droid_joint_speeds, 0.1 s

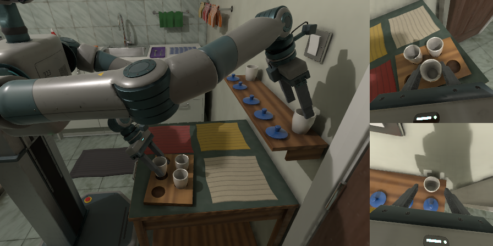R joints 98 21 -80 55 -109 79 -146, 903 -206 1145, 52 0 -86, 0 -100 0, 88. L joints 70 5 -106 123 26 -95 101, 473 -109 826, 58 -21 -79, -34 -94 0, 59. Torso joints 706. Base. Camera 525 -715 1437, 6 84 -54, 100 -8 -2

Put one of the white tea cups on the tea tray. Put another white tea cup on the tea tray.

[-0.03, -0.04, 0.00, -0.10, 0.00, -0.05, -0.06, 0.31, -0.01, 0.00, -0.01, -0.01, -0.01, 0.01, 0.00, 0.57, 0.000, 0.000, 0.000, 0.00]
